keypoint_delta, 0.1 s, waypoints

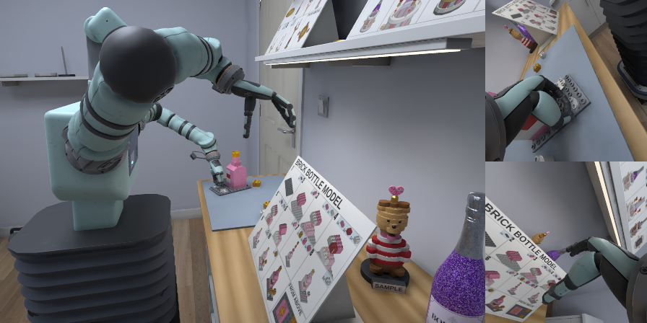R 54 120 642, 21 95 -23, 97 -24 -7, 81, tips 13 -10 103, 18 89 104, 3 89 105. L -117 483 1235, 0 100 1, -54 -1 84, 0, tips 14 -35 90, 16 -42 91, 5 -38 53. Base. Camera 504, 0 29 96, 100 2 0

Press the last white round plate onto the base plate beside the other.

R501500500500500500500501501t500500500 L501500501498501498498500498t505478483i505519482m500500500 B500500500
